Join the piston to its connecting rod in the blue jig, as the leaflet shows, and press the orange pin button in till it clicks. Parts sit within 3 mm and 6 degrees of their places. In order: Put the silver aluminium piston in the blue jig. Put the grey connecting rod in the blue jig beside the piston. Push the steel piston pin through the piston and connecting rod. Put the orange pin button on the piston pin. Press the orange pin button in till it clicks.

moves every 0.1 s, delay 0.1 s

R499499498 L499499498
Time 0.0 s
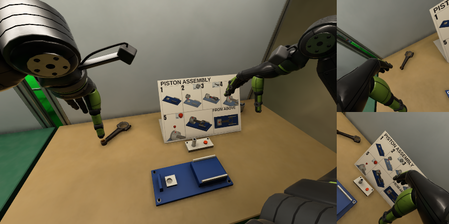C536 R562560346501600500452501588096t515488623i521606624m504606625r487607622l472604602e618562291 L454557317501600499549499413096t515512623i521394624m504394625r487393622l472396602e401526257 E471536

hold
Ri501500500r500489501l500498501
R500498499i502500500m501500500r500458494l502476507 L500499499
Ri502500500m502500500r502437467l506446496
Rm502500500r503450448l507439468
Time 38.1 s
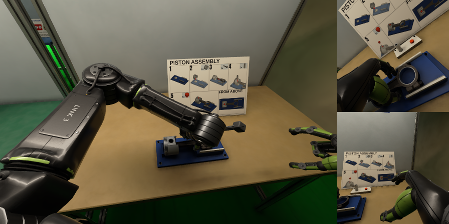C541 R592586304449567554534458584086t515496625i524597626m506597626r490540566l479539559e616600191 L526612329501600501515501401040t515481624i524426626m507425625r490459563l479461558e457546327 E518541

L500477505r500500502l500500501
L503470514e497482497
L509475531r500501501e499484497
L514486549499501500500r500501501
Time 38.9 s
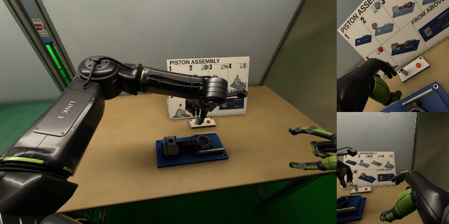C541 R593586304449567554534459584086t515496625i524597626m506597626r490540566l479539559e616600191 L534601358500600500514500401040t515480624i524426626m507425625r490460566l479461560e461543326 E518541

L505502519m499501500
hold
hold
hold
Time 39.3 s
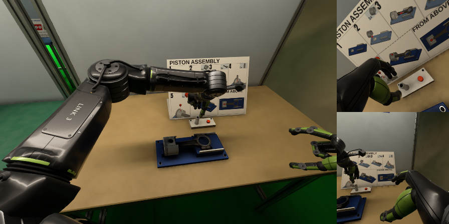C541 R592586304449567554534458584086t515496625i524597626m506597626r490540566l479539559e616600191 L536602365500600500514500401039t515480624i524426626m506426625r490460566l479461560e463543326 E518541

L499507500500500500500t500498500i499504499m500502500
L499515500t500495500i499505499m500505500
L499520500i500504500
L499519500t500498500i500501500m500501500
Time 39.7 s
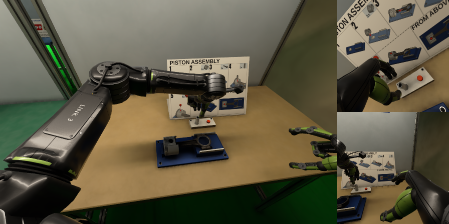C541 R592586304449567554534459584086t515496625i524597626m506597626r490540566l479539559e616600191 L536606365499600500514500401033t516477624i523430625m506429625r490460566l479461560e463546326 E518541

L498514500t500492498i500505499m500504498r500500498l500500498
L498509499t500498500i500502500m500502500r500499500l501500500
L499504499t500494499i500503500m500504499r500500499l501500499
Lt499503501i500498501m500498501r500500501l500500501
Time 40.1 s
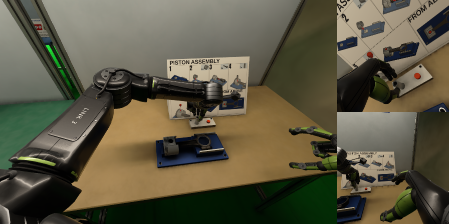C541 R592586304449567554534458584086t515496625i524597626m506597626r490540566l479539559e616600191 L535612365499600500514500401024t516472624i524433625m506433625r490460565l479461559e463549327 E518541

hold
Li500498500r500500501
Lt500496500i500506500m500504500
Li500506500
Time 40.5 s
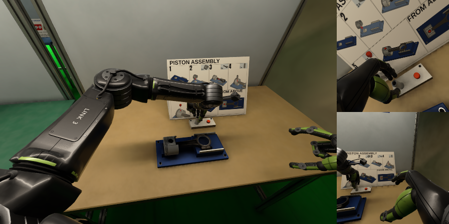C541 R592586304449567554534458584086t515496625i524597626m506597626r490540566l479539559e616600191 L536612365499600500514501401028t515474624i524432625m506431625r490460566l478461560e464549327 E518541

Lm500505500
Lt500496500i500506500m500505500
Li500506500m500505500
Lt500497500i500506500m500505500
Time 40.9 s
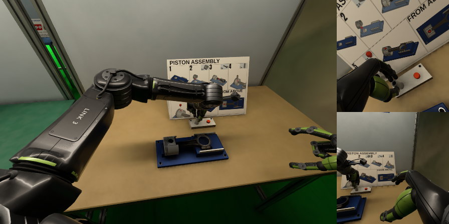C541 R592586304449567554534459584086t515496625i524597626m506597626r490540566l479539559e616600191 L536612365499600500514501401015t515469624i524440626m506438625r490460566l478461560e464549327 E518541

Lt500501500i500501499m500505500
Lm500505500
Lt500497499i500503499m500500499
Lt501491498i499506499m500501499r500500499l501500499
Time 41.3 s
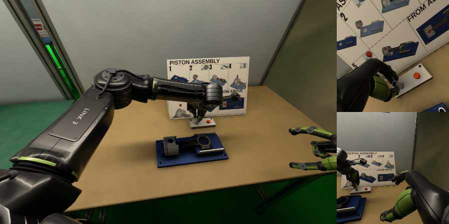C541 R592586304449567554534458584086t515496625i524597626m506597626r490540566l479539559e616600191 L536612365499600500514501401013t515470624i524442625m506443626r490460566l478461560e464549327 E518541

L499498499r500500497l501500497
L499492499t501491498m500503499
L498484499r500500497l501500497
L494476495i499505498m500504498r500500497l501500497e496484499
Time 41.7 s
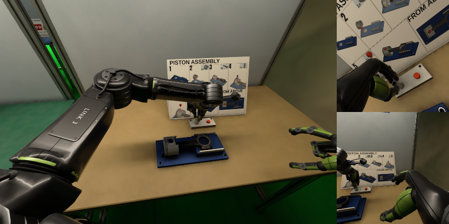C541 R592586304449567554534459584086t515496625i524597626m506597626r490540566l479539559e616600191 L536610365500600500514500401011t515468624i524443626m506441625r490460563l479461557e463548326 E518541

L489469488i499506498
L481463478t501491498r500500497l500500498
L473461469t501489497i499506498m500504498l500500498
L468462464t501488497i498507498m500505498r500499497
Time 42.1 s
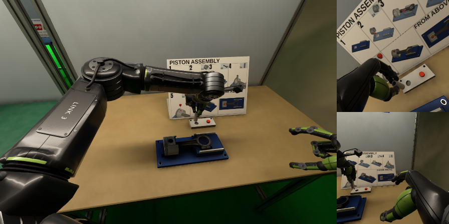C541 R592586304448567554534459584086t515496625i524597626m506597626r490540566l479539559e616600191 L530597359500600501514501401010t515468624i524443626m506442625r490460560l479461554e454539326 E518541

L466465462l500499498e469476494
L465471460
L464478458
L464492458499500500500r499499499l500499499
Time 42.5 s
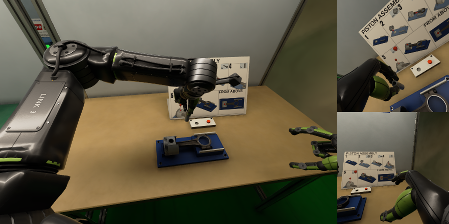C541 R593586304449567554534458584086t515496625i524597626m506597626r490540566l479539559e616600191 L516583342500600501514501401010t515468624i524443626m506442625r490459557l479460552e441530323 E518541

L466506461e475492493
L474515470e482491494
L483517481t502489496r500498499l500499500e491497497
L492512491e497502500
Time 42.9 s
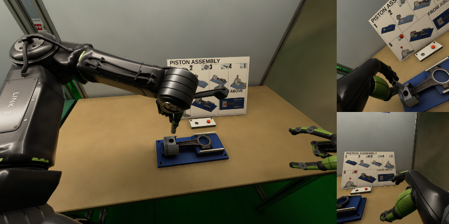C541 R593586305449567554534458584086t515496625i524597626m506597626r490540566l479539559e616600191 L505586328501600501514500401010t515468624i524443626m506442625r490458557l478459551e433528321 E518541

Le499501501
hold
hold
hold
